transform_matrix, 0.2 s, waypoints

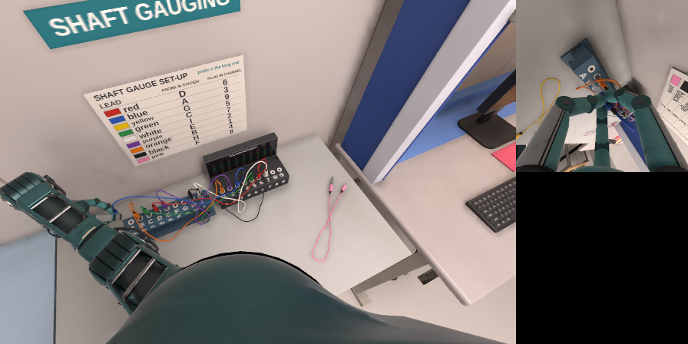R 471 350 1043, 35 -41 -84, 58 -62 54, 3, tips 0 -3 147, 12 7 152, -12 7 152. Base. Camera 100 -14 1706, 55 -11 -83, -20 -98 0
matrix: 0.738 0.578 0.349 0.471 0.675 -0.615 -0.408 0.350 -0.021 0.537 -0.844 1.043; gripper: 0.003; thumb: 0.000 -0.003 0.147; index: 0.012 0.007 0.152; middle: -0.012 0.007 0.152
base: 0.000 0.000 0.000

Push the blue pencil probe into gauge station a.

matrix: 0.733 0.549 0.401 0.482 0.680 -0.573 -0.458 0.349 -0.022 0.608 -0.793 1.037; gripper: 0.000; thumb: 0.000 -0.001 0.145; index: -0.006 -0.003 0.141; middle: 0.006 -0.003 0.141
